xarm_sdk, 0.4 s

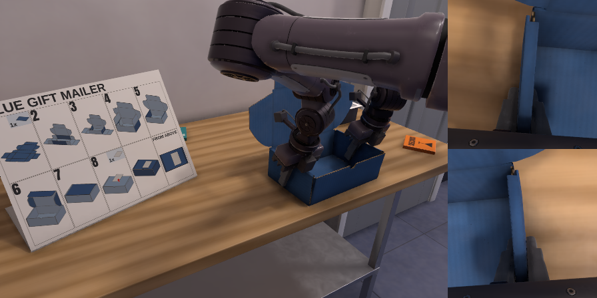R 521 -118 33, 35 1 -94, 2 -100 0, 9. L 514 122 25, 33 1 -94, 3 -100 0, 9. Base. Camera -60 627 498, 77 -43 -46, -49 -87 1
right.set_servo_cartesian([521.3, -118.0, 33.4, 180.0, -20.3, 1.4])
right.set_gripper_position(68)
left.set_servo_cartesian([513.9, 122.2, 24.7, 179.8, -19.4, 1.5])
left.set_gripper_position(68)
base.move(0.0, 0.0, 0.0)

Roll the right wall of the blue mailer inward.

right.set_servo_cartesian([520.9, -118.2, 14.8, 180.3, -20.0, 1.4])
left.set_servo_cartesian([514.7, 122.9, 22.1, 179.7, -20.4, 1.7])
left.set_gripper_position(0)
